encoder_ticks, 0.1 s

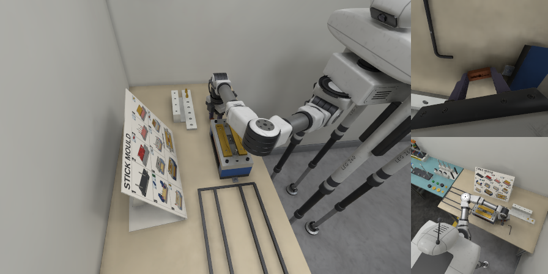R joints -30 98 93 120 84 83 64, 603 -212 882, 0 0 -100, -43 90 0, 49. Torso joints 614. Base. Camera 813 497 1564, -16 -65 -74, -98 18 5
1710,3166,3106,3416,3009,2995,2779,49,614,0,0,2048

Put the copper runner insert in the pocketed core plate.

1708,3180,3084,3412,2986,3008,2783,39,614,0,0,2048
